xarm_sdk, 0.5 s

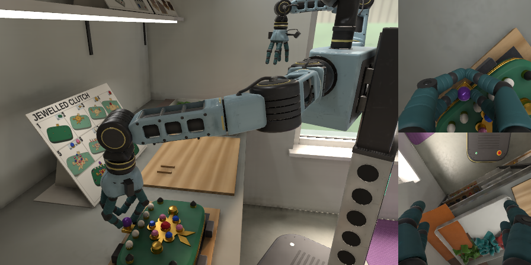R 365 -247 327, 0 0 -100, 0 100 0, 112, tips 19 -66 131, 19 66 131, -19 66 131, -19 -66 131. L 293 700 69, 13 -4 -99, -27 -96 0, 0, tips 19 6 130, 19 -5 130, -19 -17 131, -19 15 131. Base. Camera -167 1001 476, 58 -73 -36, -78 -62 0
right.set_servo_cartesian([365.1, -247.4, 327.0, 180.0, -0.1, -180.0])
right.set_gripper_position(850)
right.move_thumb(18.6, -65.8, 131.2)
right.move_index(18.6, 65.7, 131.2)
right.move_middle(-18.6, 65.7, 131.2)
right.move_ring(-18.6, -65.7, 131.2)
left.set_servo_cartesian([293.5, 699.9, 68.8, 179.9, -8.1, -15.7])
left.set_gripper_position(0)
left.move_thumb(18.5, 6.5, 129.5)
left.move_index(18.6, -4.8, 129.9)
left.move_middle(-18.6, -17.1, 130.7)
left.move_ring(-18.6, 15.4, 130.7)
base.move(0.0, 0.0, 0.0)

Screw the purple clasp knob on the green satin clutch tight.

right.set_servo_cartesian([365.0, -247.4, 327.0, 179.9, -0.1, -180.0])
left.set_servo_cartesian([293.3, 699.9, 68.7, 179.9, -8.1, -15.7])
left.set_gripper_position(206)
left.move_thumb(18.5, 21.5, 130.5)
left.move_index(18.6, -21.8, 130.9)
left.move_middle(-18.6, -21.8, 130.7)
left.move_ring(-18.6, 21.6, 130.8)
base.move(-0.1, 0.1, 0.0)
